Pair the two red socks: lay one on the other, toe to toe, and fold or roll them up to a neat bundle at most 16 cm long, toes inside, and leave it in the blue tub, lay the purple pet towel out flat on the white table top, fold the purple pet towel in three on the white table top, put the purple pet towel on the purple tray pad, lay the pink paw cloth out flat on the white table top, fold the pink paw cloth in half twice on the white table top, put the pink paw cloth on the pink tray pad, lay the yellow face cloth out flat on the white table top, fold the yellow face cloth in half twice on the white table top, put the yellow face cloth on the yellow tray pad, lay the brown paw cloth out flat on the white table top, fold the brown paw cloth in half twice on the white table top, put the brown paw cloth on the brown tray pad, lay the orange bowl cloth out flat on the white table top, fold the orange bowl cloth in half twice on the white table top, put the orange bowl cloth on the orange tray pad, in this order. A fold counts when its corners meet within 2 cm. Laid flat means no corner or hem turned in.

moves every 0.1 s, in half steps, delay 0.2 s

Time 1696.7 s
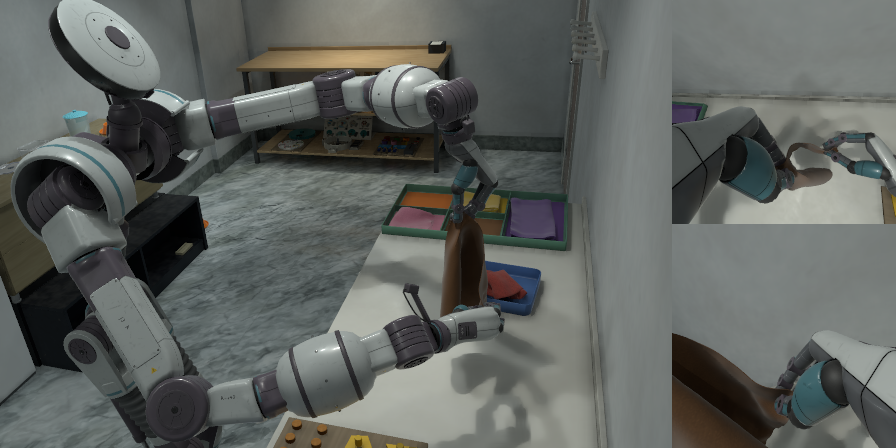C527 R567698527531543585595488471000t522552652i531567654m505557653e415701467 L559652552461589478413456477000t525446651i525430656m507444652e493606655

R490486492474500500500 L509516527499516480500
R490484492473500498500 L509518527499518480500
R491482493473500498500 L511518527501518480500
R490482492473502498500 L511520527501518480500e489506544
R488480492473502498500 L508520525498518478500
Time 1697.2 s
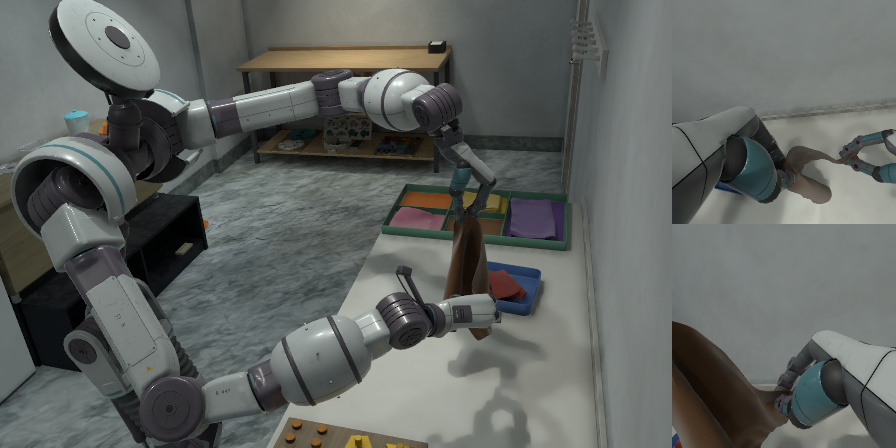C527 R565695524532561572595481474000t522552651i531567654m505557653e415696461 L562656559475595483404473492000t525446651i525430655m507444652e491609666

R489478494473500498500 L508520525498518478500
R489476498471500499500 L508522525498516478500
R490478500471500499500 L510526523499516480500
R490480500473500499500 L510526523501518480500
R490478500473500498500i498481492 L510524521500518478500
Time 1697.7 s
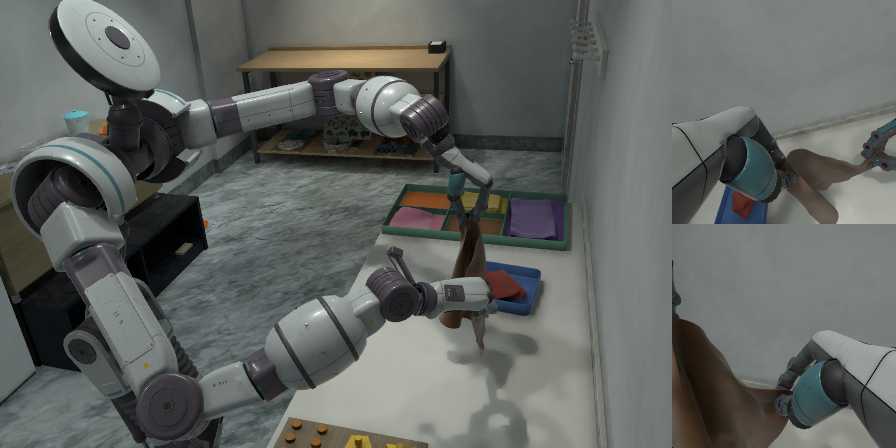C527 R562690522534577554594473479000t522553651i531567654m505557653e416691457 L565663566491599486401492507000t525446651i525430655m507444652e488613678

R490478500474502500500 L509524517498518478500
R490478502474502500500 L507526517499518480500
R491478506473500498500 L507524517499516480500e484514535
R493482505475500498500 L507524517499516482500
R493482505476500500500 L507522515499516482500
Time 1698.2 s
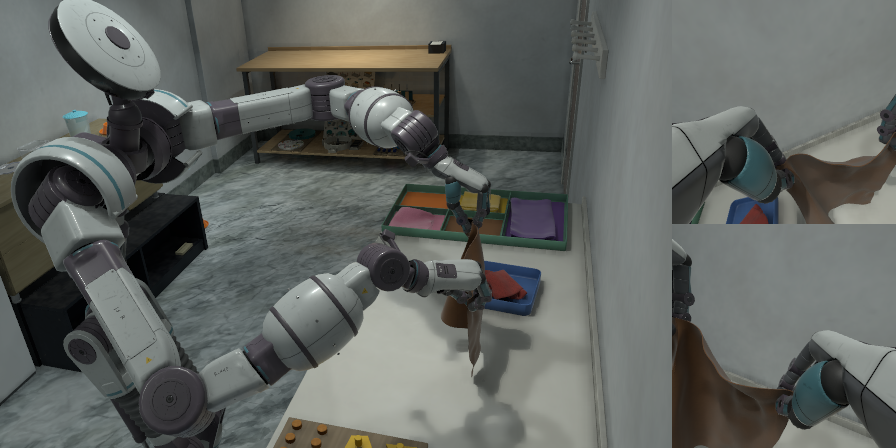C527 R559685521536587534593468485000t521553651i528567654m505557652e419686455 L568669571508599486403511523000t525446651i525430655m507444652e484618687

R493486505476500500500 L506522513499516482500
R493484507478500500500 L506520511499514482500
R495484507480500499500 L506520511499514484500
R495488507480502499500 L504518510499514484500
R495488507482502499500 L504516510499512484500
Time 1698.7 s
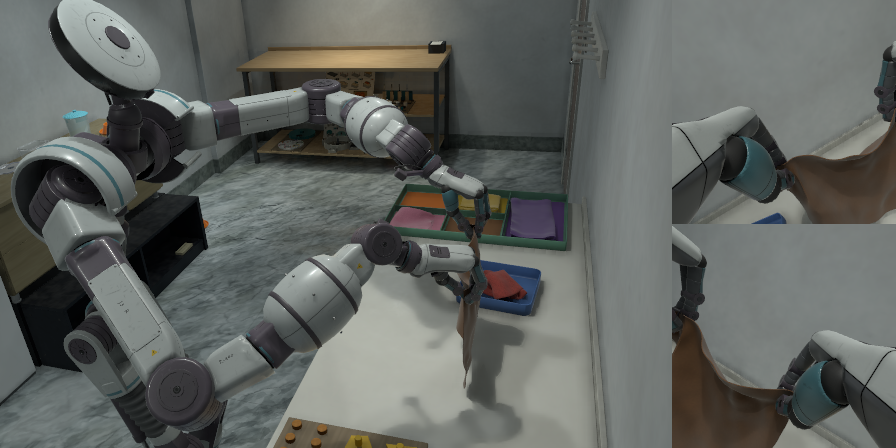C527 R558681522537592516593464491000t521553651i528567654m505557652e423682455 L570674574521597484410525536000t525446651i525431655m507444652e481623694

R495488507482500499500 L503516508500510486500
R497490507484500499500 L503512506500510488500
R497492505486500500500 L503510506500510490500
R499494504490500500500 L501510504499508492500
hold
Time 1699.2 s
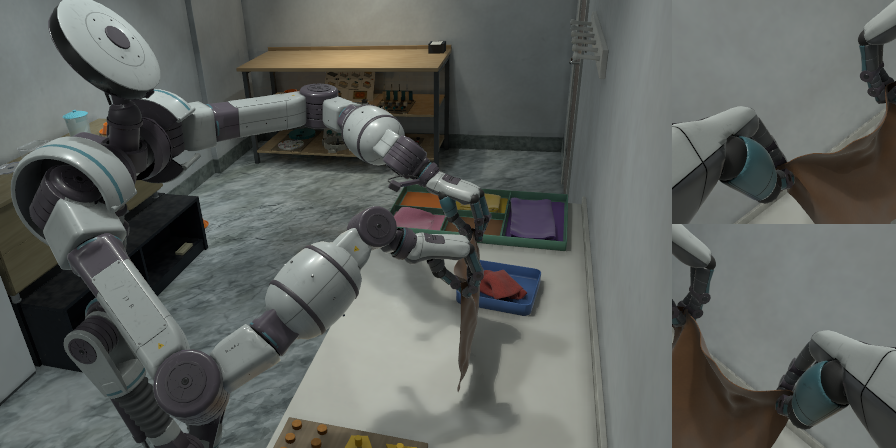C527 R557678523538593501593463496000t521553651i528567654m505557652e427680457 L572678576531593482418535545000t525446651i525431655m507444652e478627699

R500500502498500500500
hold
hold
hold
hold
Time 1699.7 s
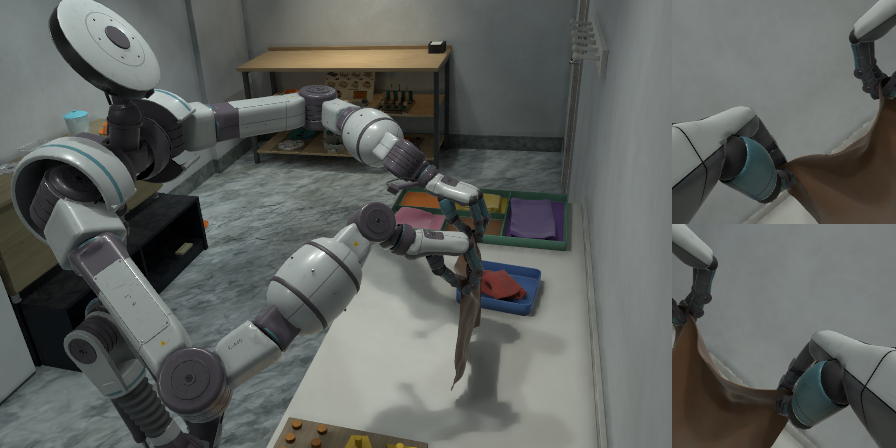C527 R557678523538593499593462497000t521553651i528567654m505557652e427679457 L572678576532593481419537546000t525446651i525431655m507444652e477628699

L502500502
hold
hold
hold
hold
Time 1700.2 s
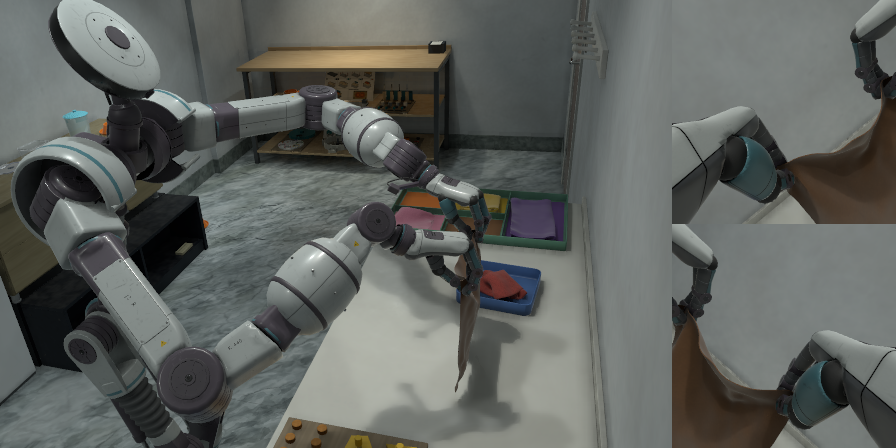C527 R557678523538593499593462497000t521553651i528567654m505557652e427679457 L572678576532593481419537546000t525446651i525431655m507444652e477628699

hold
hold
hold
hold
hold
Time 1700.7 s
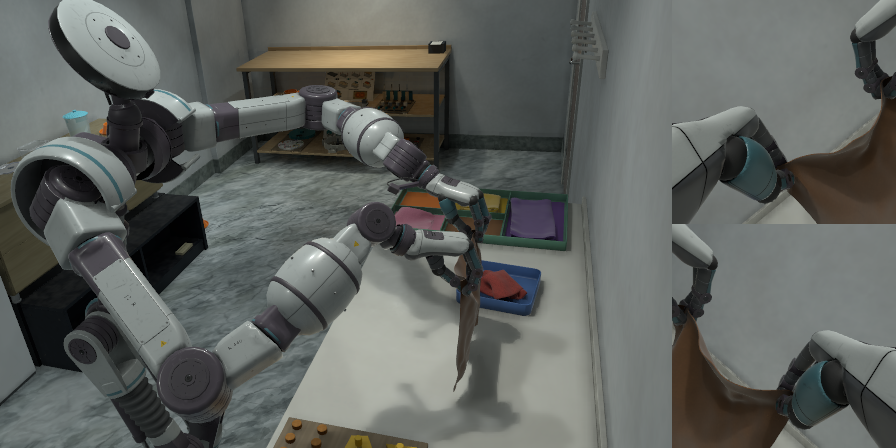C527 R557678523538593499593462497000t521553651i528567654m505557652e427679457 L572678576532593481419537546000t525446651i525431655m507444652e477628699

hold
hold
hold
hold
hold
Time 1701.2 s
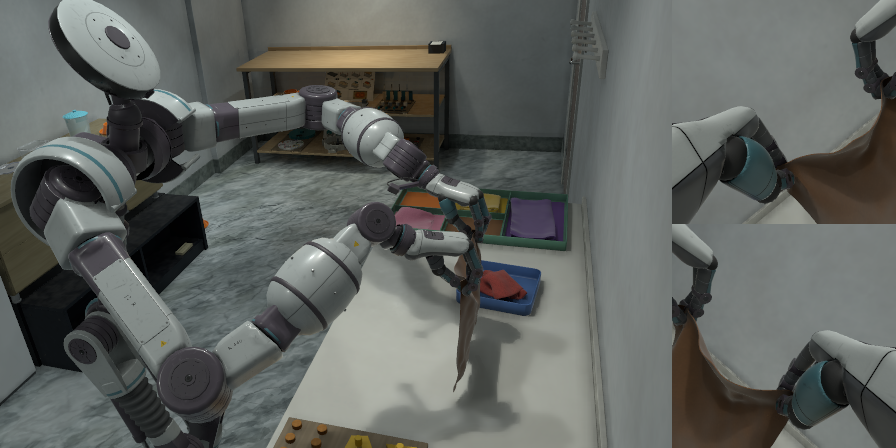C527 R557678523538593499593462497000t521553651i528567654m505557652e427679457 L572678576532593481419537546000t525446651i525431655m507444652e477628699

R498500498 L500498502
R495498497500502500500 L499496504500496500500
R495496495500504500500 L499494506500494500500
R495496495500504500500 L497494507502494498500
R495496493500504500500 L497494509502492500500
R495494493498504500500 L497496509500492500500
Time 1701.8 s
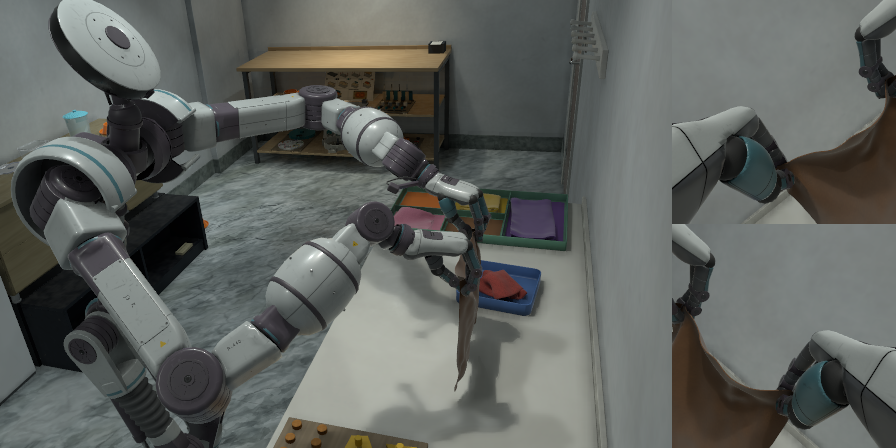C527 R556677522538593499592462495000t521553651i528567654m505557652e427679457 L572678577532593482418537544000t525446651i525431655m507444652e477628700

R495494495498504500500 L499496506500494500500e500494502
R495496497500504500500e501494496 L499498504500496500500
L500498502
hold
R500502500
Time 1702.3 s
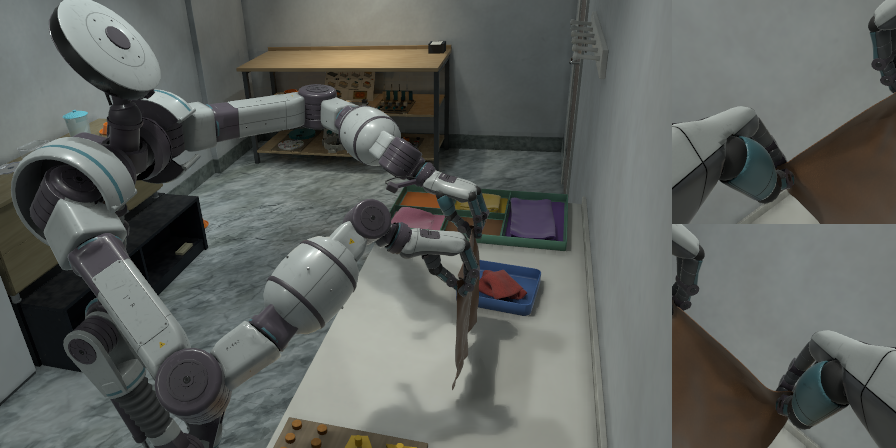C527 R555676521538593497592462492000t521553651i528567654m505557652e427679456 L571676579534593484416537539000t525446652i525431655m507444652e477627700

hold
hold
hold
hold
hold
